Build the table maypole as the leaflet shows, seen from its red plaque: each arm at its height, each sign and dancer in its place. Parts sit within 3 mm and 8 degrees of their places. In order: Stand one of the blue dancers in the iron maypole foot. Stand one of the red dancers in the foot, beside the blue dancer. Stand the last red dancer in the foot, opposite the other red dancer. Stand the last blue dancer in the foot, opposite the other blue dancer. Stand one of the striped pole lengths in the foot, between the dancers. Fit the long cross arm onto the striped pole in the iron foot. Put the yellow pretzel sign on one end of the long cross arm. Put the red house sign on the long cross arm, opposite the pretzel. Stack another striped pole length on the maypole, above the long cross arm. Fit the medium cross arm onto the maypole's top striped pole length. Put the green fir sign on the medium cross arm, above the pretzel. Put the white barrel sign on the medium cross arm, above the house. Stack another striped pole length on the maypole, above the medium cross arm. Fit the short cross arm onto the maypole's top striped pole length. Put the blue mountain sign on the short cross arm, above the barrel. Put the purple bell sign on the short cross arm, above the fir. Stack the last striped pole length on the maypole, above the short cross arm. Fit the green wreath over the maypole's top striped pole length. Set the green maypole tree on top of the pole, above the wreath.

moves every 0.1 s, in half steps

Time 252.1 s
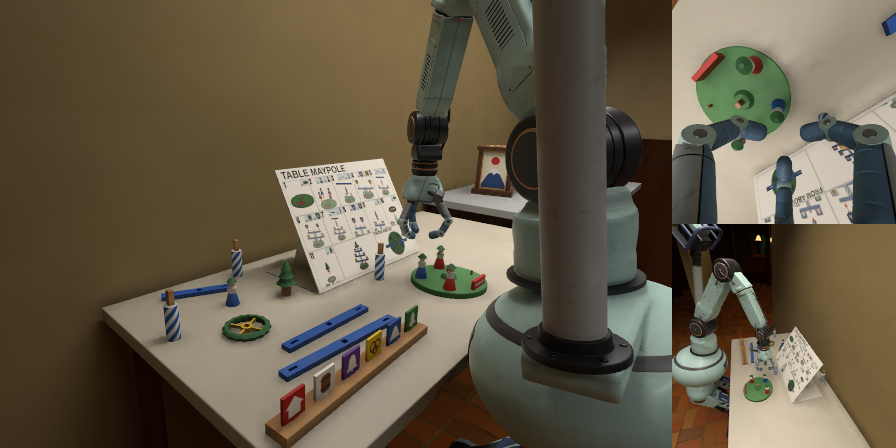C515 R546570478501600500406501535040t500472633i524514632m476514632e554434433

R411496435499496502500
R409498439498496501500
R406496447498496501500
R402496447499496502500
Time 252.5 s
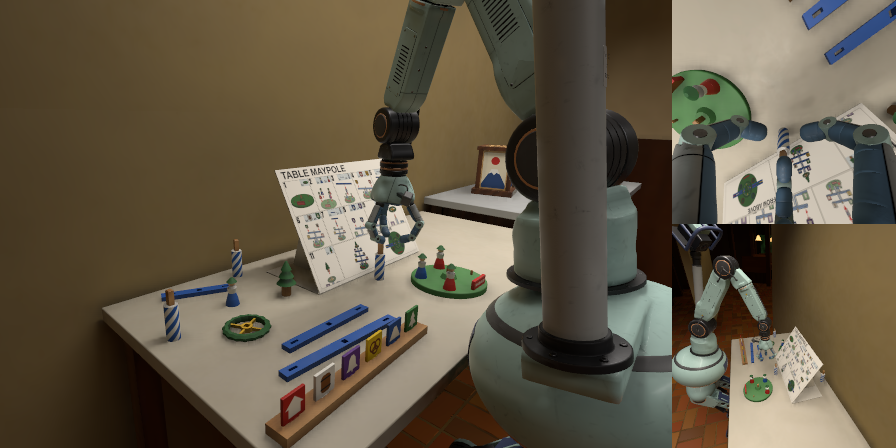C515 R527569465501600500405501532040t500472633i524514632m476514632e547432426

R403498452499496502500
R400498455499496502500
R399498461498496501500
R397498467498496501500
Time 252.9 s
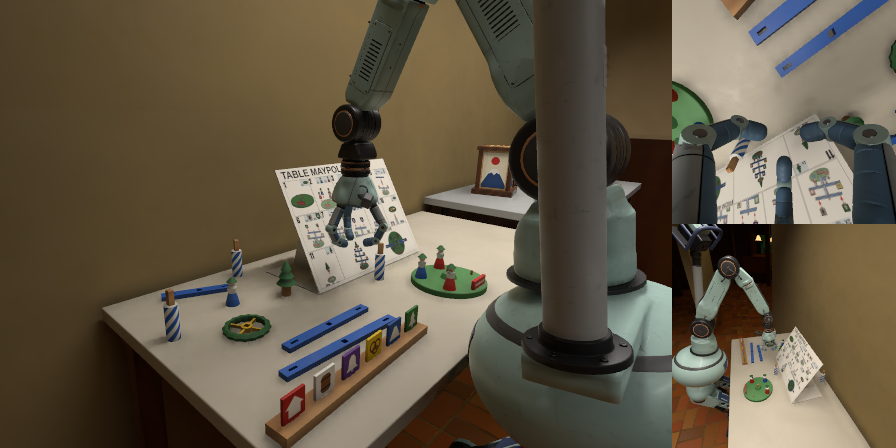C515 R506569455501600500404501530040t500472633i524514632m476514632e539433422

R393498468499496502500
R396500473499496502500
R392502478499496502500
R395506483499496502500
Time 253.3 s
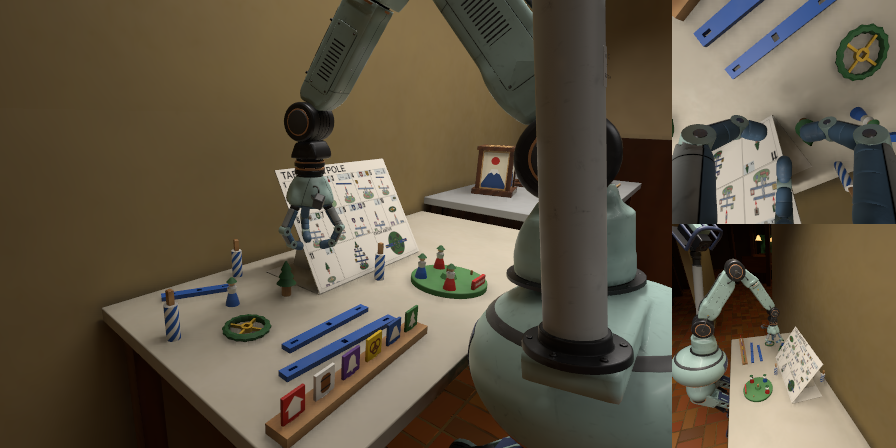C515 R483568450501600500404501527040t500472633i524514632m476514632e529438421

R392512486499496502500
R395520491499496502500
R396530495499496502500
R401536499499496502500
